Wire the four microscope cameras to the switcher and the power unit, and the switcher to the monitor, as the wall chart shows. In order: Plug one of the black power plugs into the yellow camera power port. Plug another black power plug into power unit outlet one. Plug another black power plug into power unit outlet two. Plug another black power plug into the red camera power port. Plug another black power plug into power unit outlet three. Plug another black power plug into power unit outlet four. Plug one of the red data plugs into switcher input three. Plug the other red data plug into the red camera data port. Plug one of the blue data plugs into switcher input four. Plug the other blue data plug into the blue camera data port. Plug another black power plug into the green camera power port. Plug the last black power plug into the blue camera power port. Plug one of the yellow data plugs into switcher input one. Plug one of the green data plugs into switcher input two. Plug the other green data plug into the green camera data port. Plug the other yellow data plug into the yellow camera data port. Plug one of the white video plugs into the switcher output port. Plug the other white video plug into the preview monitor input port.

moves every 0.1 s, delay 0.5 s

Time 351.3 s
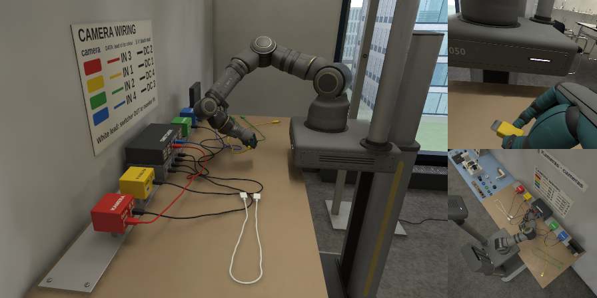C524 R525606495527582550587501451005t514527605i514550605m506538552e533532530

R489493480500474500500
R489494481500473500500e496494467
R488495482500473500500e499490465
R486496483500474501500e501487464
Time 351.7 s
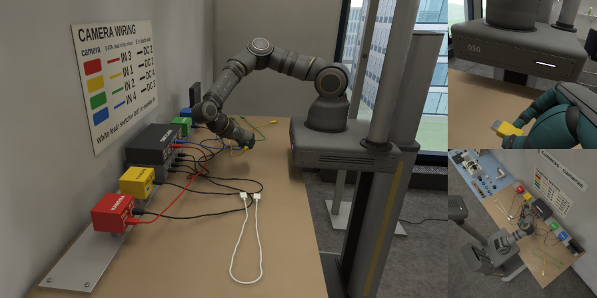C524 R521604489513582555597501476005t514527605i514550605m506538552e530533521

R485497484500474501500e503487465
R484497485500474500500e505487467
R484497485500474500500t501512496i501490497e506487468
R483497485500473500500e507487470
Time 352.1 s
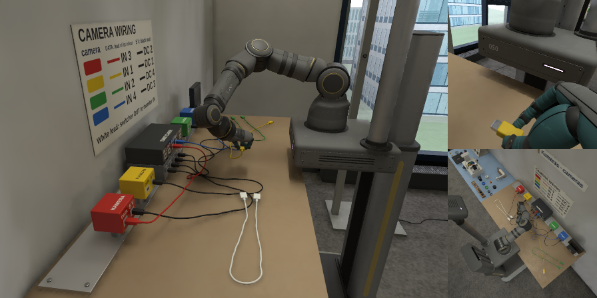C524 R517603484499583557600501500005t514527605i514550605m506538552e528532514

R483497485499474500500e507489475
R483497486499473500500e508490477
R483497486500474500500e509489479
R483497486500473500500
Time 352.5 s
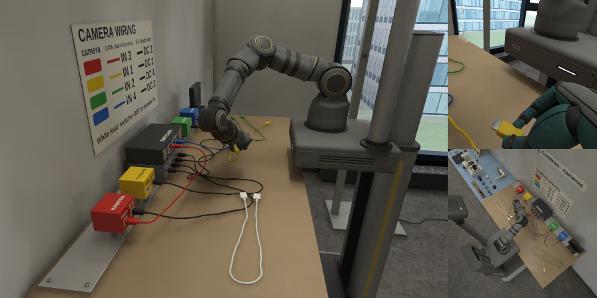C524 R512602479482582554595501531005t514527605i514550605m506538552e529528500

R482497487500474501500
R480498489500474501500
R478498491500474501500
R477498492500473500500
